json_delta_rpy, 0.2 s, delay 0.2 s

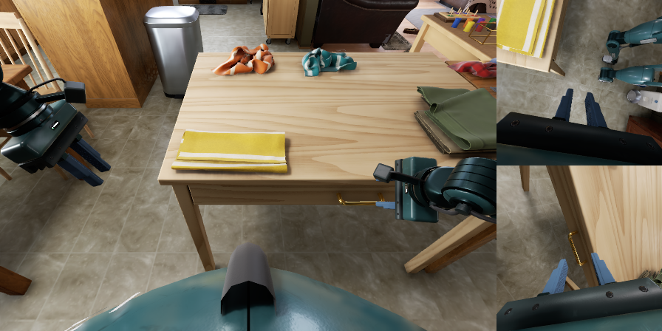R 417 -297 854, 56 4 -83, 83 -8 55, 45. L 389 275 950, -1 -34 -94, -100 0 1, 24. Base. Head 0 48. Camera 108 0 1282, 67 0 -74, 0 -100 0

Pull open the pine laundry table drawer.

{"right": {"position": {"x": 1.0, "y": -1.5, "z": -13.4}, "rotation": {"roll": -0.6, "pitch": -3.0, "yaw": 0.5}}}
